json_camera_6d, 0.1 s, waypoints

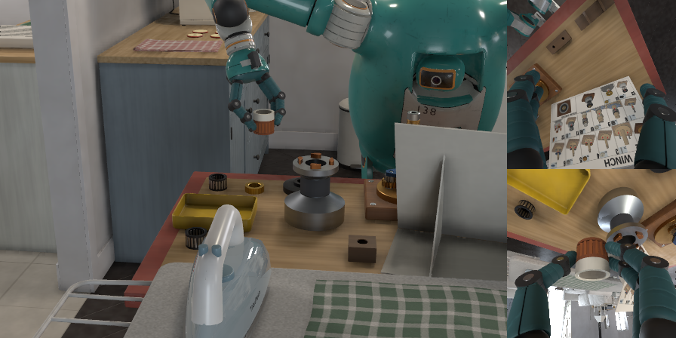R 18 -95 1401, 28 96 -10, 84 -19 50, 34, tips 0 -26 145, 12 25 146, -12 25 147. L 630 -182 1347, 0 94 35, 70 25 -67, 126, tips 0 75 145, 12 -74 147, -12 -74 147. Camera 610, 0 -94 -35
{"right": {"position": [0.018, -0.095, 1.401], "rotation": [-0.462, 0.224, 0.858, 0.842, -0.193, 0.503], "gripper": 0.034, "thumb": [0.000, -0.026, 0.145], "index": [0.012, 0.025, 0.146], "middle": [-0.012, 0.025, 0.147]}, "left": {"position": [0.630, -0.182, 1.347], "rotation": [0.718, -0.246, 0.651, 0.696, 0.251, -0.672], "gripper": 0.126, "thumb": [0.000, 0.075, 0.145], "index": [0.012, -0.074, 0.147], "middle": [-0.012, -0.074, 0.147]}}

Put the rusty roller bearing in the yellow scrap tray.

{"right": {"position": [-0.007, -0.087, 1.400], "rotation": [-0.416, 0.215, 0.884, 0.874, -0.174, 0.454], "gripper": 0.019, "thumb": [0.000, -0.013, 0.141], "index": [0.012, 0.017, 0.144], "middle": [-0.012, 0.015, 0.144]}, "left": {"position": [0.631, -0.183, 1.347], "rotation": [0.718, -0.236, 0.655, 0.696, 0.244, -0.675], "gripper": 0.126, "thumb": [0.000, 0.075, 0.145], "index": [0.012, -0.074, 0.147], "middle": [-0.012, -0.074, 0.147]}}
